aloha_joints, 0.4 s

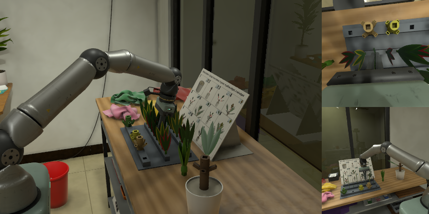R joints -33 57 -11 58 16 80 21, 583 318 103, -26 0 -97, 1 100 0, 2. Torso joints 505. Base. Camera 230 -918 703, 26 89 -37, 96 -29 -2
[-0.577, 0.991, -0.190, 1.020, 0.278, 1.388, 0.373, 0.01, 0.505, 0.000, 0.000, 0.000]

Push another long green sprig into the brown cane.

[-0.575, 0.969, -0.190, 1.002, 0.274, 1.426, 0.379, 0.00, 0.505, 0.000, 0.000, 0.000]
